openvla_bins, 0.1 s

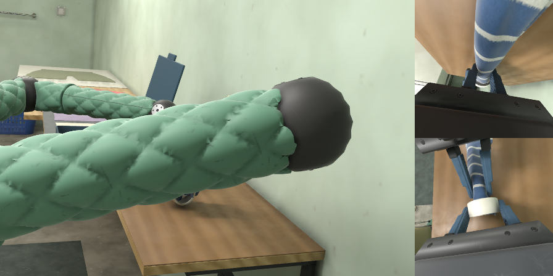R -63 138 1213, -36 64 68, 88 -3 48, 63. L -82 124 1248, 19 90 -38, 90 -1 43, 27. Camera 476, 11 -96 -24

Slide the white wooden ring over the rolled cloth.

127 127 129 127 129 127 135 128 128 128 128 128 128 59
